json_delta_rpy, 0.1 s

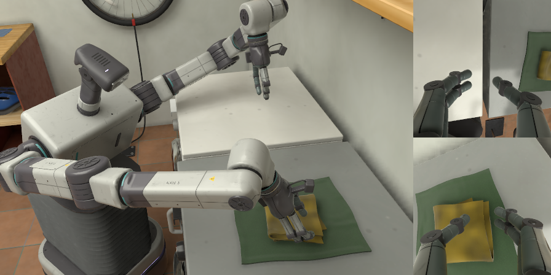R 920 37 918, 40 38 -83, 51 -85 -14, 43, tips 0 -30 145, 12 30 147, -12 29 147. L 622 361 1031, 20 -5 -98, 66 -73 17, 36, tips 0 27 145, 12 -26 147, -12 -26 147. Camera 1120 -531 1559, -53 63 -57, 79 61 -5

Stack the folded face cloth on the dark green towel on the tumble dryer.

{"right": {"position": {"x": 0.2, "y": 0.0, "z": -3.8}, "rotation": {"roll": -0.2, "pitch": -0.2, "yaw": 0.0}}}
